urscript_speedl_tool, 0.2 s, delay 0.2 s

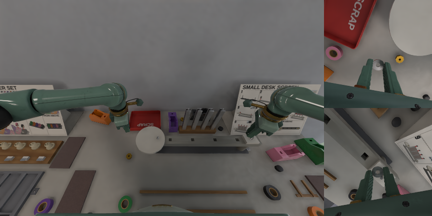R 408 441 256, -1 100 0, 51 1 86, 22. L -170 450 290, -1 100 0, 26 0 -97, 22. Base. Head 0 47. Camera 595, 0 73 68, 100 0 0

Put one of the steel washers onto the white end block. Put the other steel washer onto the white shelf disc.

speedl(in_tool([0.000, 0.000, 0.000, 0.00, 0.00, 0.00]), a=5) # right
rq_move(213) # right
speedl(in_tool([0.202, 0.090, -0.021, 0.00, 0.01, 0.33]), a=5) # left
rq_move(214) # left
set_base([0.000, 0.000, 0.00])
set_head([0.00, 0.00])
